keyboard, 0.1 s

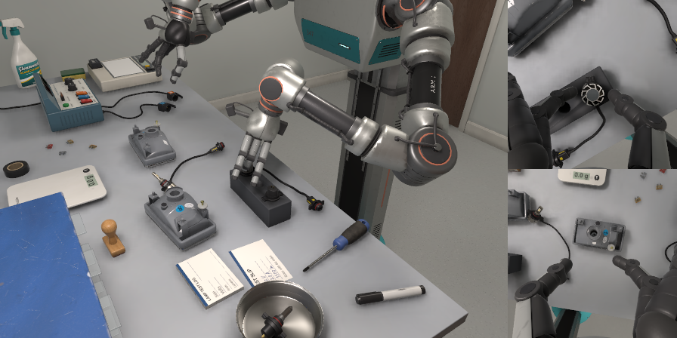R -245 396 1097, -31 91 -29, -68 0 73, 56, tips 0 -38 145, 23 102 129, 0 36 147, -23 102 129. L -19 533 863, -37 93 3, 7 0 100, 43, tips 0 32 145, 23 -101 131, 0 -29 146, -23 -103 129. Camera 630, 0 55 84, 100 0 0

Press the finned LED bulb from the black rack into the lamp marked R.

L> f3 x21 thumb 0 1 0 middle 0 -3 0
